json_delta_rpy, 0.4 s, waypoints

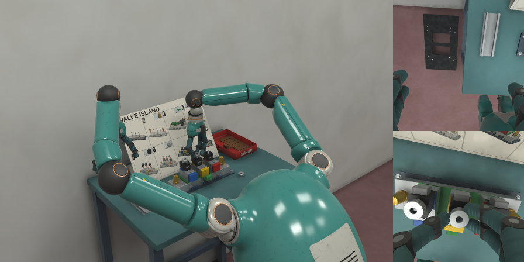R 531 -38 130, 0 0 -100, 22 -97 0, 18, tips 0 -19 145, 12 16 147, -12 17 147. L 470 346 261, 0 0 -100, 0 -100 0, 126, tips 0 75 145, 12 -74 147, -12 -74 147. Base. Camera -750 920 1007, 72 -54 -44, -61 -79 -3

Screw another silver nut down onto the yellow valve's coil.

{"right": {"position": {"x": -0.3, "y": 0.6, "z": 0.1}, "rotation": {"roll": 0.5, "pitch": -0.2, "yaw": 46.7}, "grip": 0.21, "thumb": {"thumb_x": 0.0, "thumb_y": -4.6, "thumb_z": 0.1}, "index": {"index_x": 0.0, "index_y": 3.0, "index_z": 0.0}, "middle": {"middle_x": 0.0, "middle_y": 4.9, "middle_z": 0.1}}, "left": {"position": {"x": -0.1, "y": 0.0, "z": 0.0}}, "base": {"forward": 0.1, "left": 0.0, "turn_left": 0.0}}
